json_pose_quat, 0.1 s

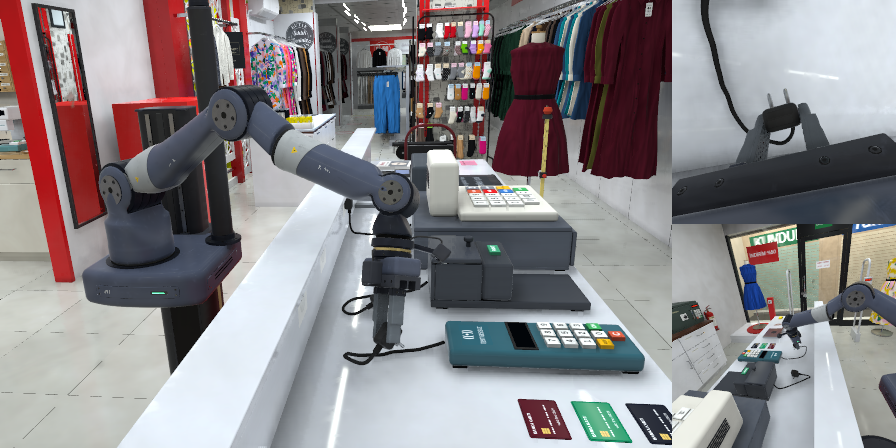R 389 579 71, 41 -7 -91, 80 52 32, 35. Camera 1143 609 482, -95 -13 -29, -13 99 -4
{"arm": {"position": [0.389, 0.579, 0.071], "rotation": [0.198, 0.487, 0.848, 0.074], "gripper": 0.035}}

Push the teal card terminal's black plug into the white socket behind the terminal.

{"arm": {"position": [0.384, 0.580, 0.072], "rotation": [0.154, 0.626, 0.761, 0.073], "gripper": 0.000}}
